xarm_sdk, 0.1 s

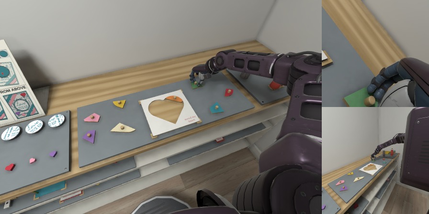R 556 -390 33, 0 0 -100, 97 25 0, 22, tips 13 22 105, 20 56 105, 5 56 105, -9 33 56, -18 33 50. Base. Head -22 52. Camera 121 -31 526, 57 -23 -79, -37 -93 0
arm.set_servo_cartesian([556.2, -390.2, 32.5, 180.0, -0.1, 104.4])
arm.set_gripper_position(228)
arm.move_thumb(13.1, 21.9, 104.8)
arm.move_index(20.1, 56.2, 105.4)
arm.move_middle(4.8, 56.1, 105.2)
arm.move_ring(-8.7, 33.4, 55.7)
arm.move_little(-18.4, 33.3, 49.6)
base.move(0.0, 0.0, 0.0)
head.move(-21.9, 52.0)

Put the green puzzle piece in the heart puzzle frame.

arm.set_servo_cartesian([556.2, -390.2, 32.7, 179.9, -0.1, 104.4])
arm.set_gripper_position(125)
arm.move_thumb(12.1, 27.9, 104.8)
arm.move_index(20.1, 51.2, 105.4)
arm.move_middle(4.8, 51.1, 105.2)
arm.move_ring(-8.7, 33.8, 55.3)
arm.move_little(-18.3, 33.3, 49.6)
base.move(0.0, -0.1, 0.0)
